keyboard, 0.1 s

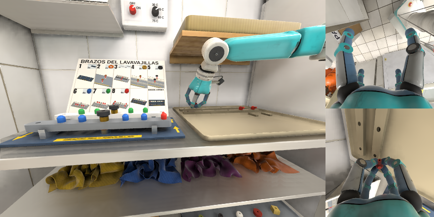R 135 78 472, -12 87 49, -47 38 -79, 11, tips 0 -13 123, 12 0 123, 0 12 124, -12 0 123. L -404 9 -105, 0 100 0, 83 0 56, 126, tips 0 73 123, 73 0 123, 0 -73 123, -73 0 123. Base. Head -34 12. Camera 135, 0 20 98, 100 0 0

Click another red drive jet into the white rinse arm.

R> a12 r4 s12 k1 q7 l4 x11
